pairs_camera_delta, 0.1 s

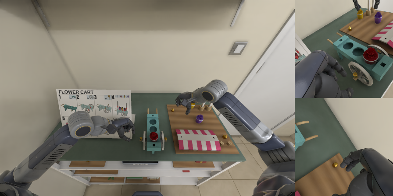R 206 59 599, 10 72 69, -39 -61 69, 58, tips 15 10 125, 24 83 125, 6 83 125, -10 40 66, -21 39 60. L -81 184 505, 36 80 47, -43 60 -68, 14, tips 15 -26 124, 15 -68 126, 7 -44 74, -10 -40 66, -22 -40 59. Base. Head 0 41. Camera 609, 0 -75 -66

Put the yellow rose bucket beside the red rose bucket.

R: position x=+32 y=-16 z=+26 rotation rx=+0.1 ry=+5.2 rz=+4.3 grip=+1 thumb thumb_x=+0 thumb_y=+0 thumb_z=+0 index index_x=+0 index_y=+0 index_z=+0 middle middle_x=+0 middle_y=+0 middle_z=+0 little little_x=+0 little_y=+0 little_z=+0 | L: position x=+0 y=+0 z=+0 grip=+1 thumb thumb_x=+0 thumb_y=+0 thumb_z=+0 index index_x=+0 index_y=+0 index_z=+0 middle middle_x=-1 middle_y=+0 middle_z=+0 ring ring_x=+0 ring_y=+0 ring_z=+0 little little_x=+0 little_y=+0 little_z=+0 | base forward=+0 left=+0 turn_left=+0.0
